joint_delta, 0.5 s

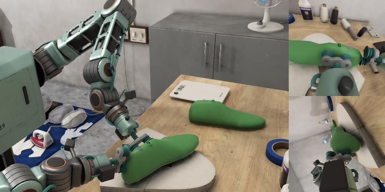R joints 95 49 78 114 4 3 0, 580 -45 110, 46 86 -21, -10 -19 -98, 40. L joints 127 18 57 119 41 38 163, 592 26 102, 81 -31 -49, -36 -93 0, 0. Torso joints 453. Camera 944 -610 637, -42 78 -46, 89 45 -4

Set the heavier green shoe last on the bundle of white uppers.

R479496489490479498478500 L478498491499478522483540
